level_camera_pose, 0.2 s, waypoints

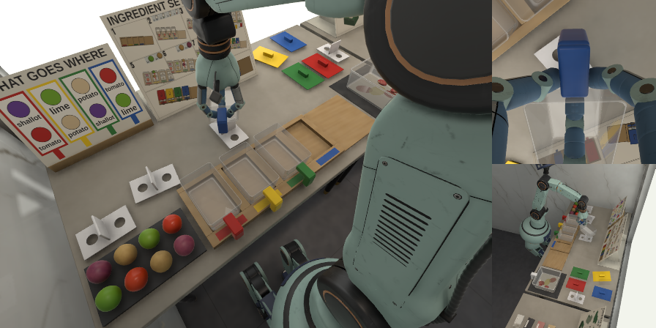R -59 384 405, -1 100 0, -89 -1 46, 18, tips 0 -19 146, 16 10 146, -11 7 145. Base. Head -29 57. Camera 528, 0 84 54, 100 0 0
R485596351499600500411499546018t500500500i500500500m500500500 B500500500 E500500

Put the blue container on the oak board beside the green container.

R499596350500600500406500535019t501530482i466474471m528484477
